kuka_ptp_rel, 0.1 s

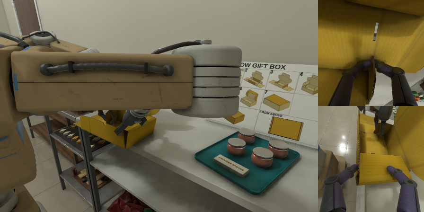R joints 90 50 -99 118 -34 -3 151, 409 -104 877, 25 69 -68, 96 -8 28, 70, tips 0 -40 146, 0 47 147. L joints 100 1 -110 79 -73 -5 91, 475 106 816, 27 8 -96, -23 97 2, 0, tips 0 8 143, 0 -5 144. Torso joints 423. Base. Camera 4 -608 1178, 71 62 -33, 65 -76 -3

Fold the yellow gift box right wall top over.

R: PTP_REL {A1 -0.51, A2 0.76, A3 0.10, A4 1.14, A5 0.96, A6 -2.02, A7 -1.02}
R: GRIP(13.1)
R: SET_thumb({thumb_x 0.0, thumb_y -1.7, thumb_z 0.0})
R: SET_index({index_x 0.0, index_y 1.8, index_z 0.4})
L: PTP_REL {A1 -0.01, A2 -0.01, A3 -0.02, A4 -0.06, A5 0.02, A6 0.02, A7 -0.05}
